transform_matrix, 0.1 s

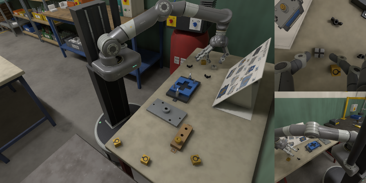R 444 595 69, 13 -21 -97, -78 -63 3, 49, tips 0 -38 176, 30 123 159, 0 35 178, -30 124 157. Base. Camera 907 -425 725, -62 43 -66, 64 76 -10
matrix: 0.618 -0.776 0.127 0.444 -0.748 -0.630 -0.208 0.595 0.241 0.034 -0.970 0.069; gripper: 0.049; thumb: 0.000 -0.038 0.176; index: 0.030 0.123 0.159; middle: 0.000 0.035 0.178; ring: -0.030 0.124 0.157
base: 0.000 0.000 0.000

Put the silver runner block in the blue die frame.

matrix: 0.605 -0.787 0.122 0.445 -0.759 -0.616 -0.211 0.594 0.241 0.035 -0.970 0.050; gripper: 0.042; thumb: 0.000 -0.033 0.176; index: 0.030 0.125 0.157; middle: 0.000 0.031 0.178; ring: -0.030 0.125 0.157
